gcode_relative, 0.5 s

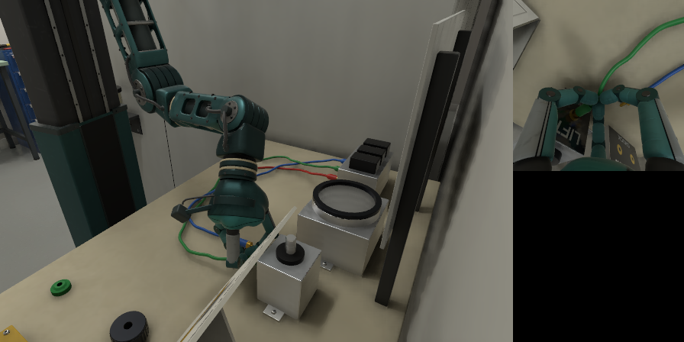R 484 -219 30, 7 -2 -100, -20 98 -3, 4, tips 0 -10 136, 10 6 136, -9 5 136. Base. Camera 670 -585 429, -35 80 -48, 92 40 -1

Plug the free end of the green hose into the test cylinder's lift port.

G91 G1 X10.0 Y-0.9 Z-0.7 A-0.1 B-0.7 C0.2 S1.5
